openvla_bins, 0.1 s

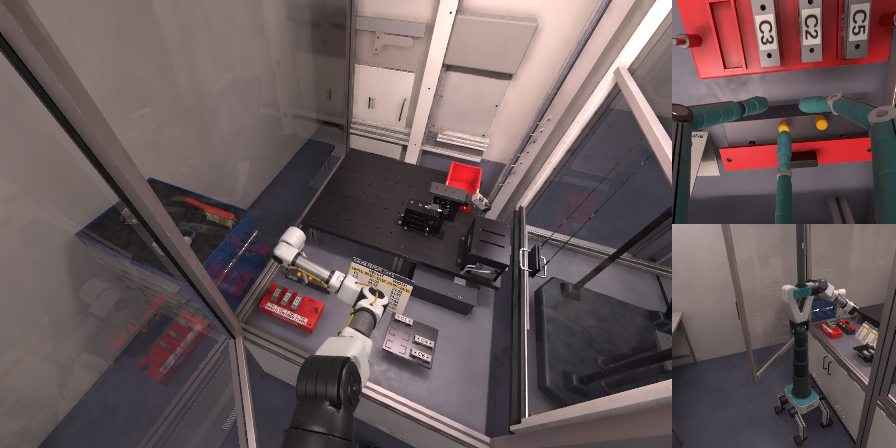R -157 247 1275, 1 65 76, -52 -64 56, 35, tips 0 -24 199, 20 12 199, -21 12 200. Base. Head -80 49. Camera 1293, 0 -65 -76

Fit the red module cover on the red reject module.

131 121 135 128 142 144 52 128 128 128 128 128 128 128 128 128 128 128 128 128 128
